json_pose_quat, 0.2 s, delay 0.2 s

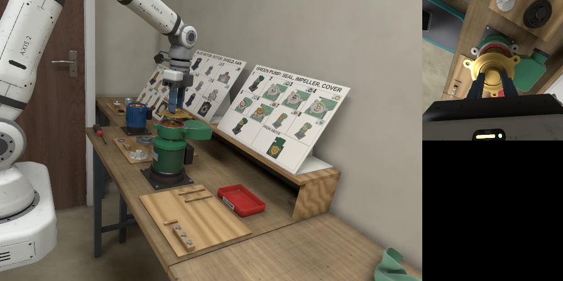R 545 131 1046, -1 -1 -100, 84 54 -1, 34. Camera 137 -709 1292, 52 78 -35, 85 -51 14
{"arm": {"position": [0.545, 0.131, 1.046], "rotation": [0.001, 0.481, 0.877, -0.008], "gripper": 0.034}}

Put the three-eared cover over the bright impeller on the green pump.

{"arm": {"position": [0.543, 0.148, 1.034], "rotation": [0.002, 0.489, 0.872, -0.003], "gripper": 0.022}}
